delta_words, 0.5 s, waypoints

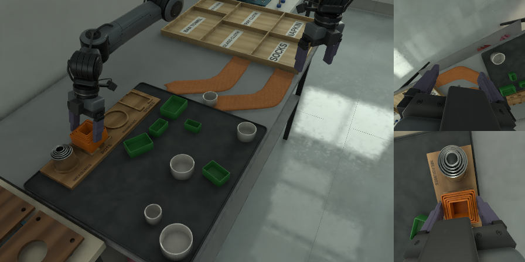R -328 671 666, -17 95 -25, -87 -3 49, 77. L 344 513 798, 0 100 0, -92 0 -39, 94. Base. Camera 744, 0 71 71, 100 0 0

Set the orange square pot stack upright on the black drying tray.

R down 8 away 3 tipnear 3 close 8 L right 0 B500500500
